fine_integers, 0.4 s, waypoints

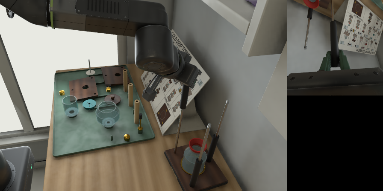R 675 18 346, 60 42 -69, -58 81 -1, 20. Base. Camera 416 -498 734, 19 76 -62, 97 -22 3
67502,1824,34602,-7255,22302,2951,1961,0,0,0

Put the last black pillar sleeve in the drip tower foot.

67519,1677,18976,-7257,22378,3002,0,-7,0,-1
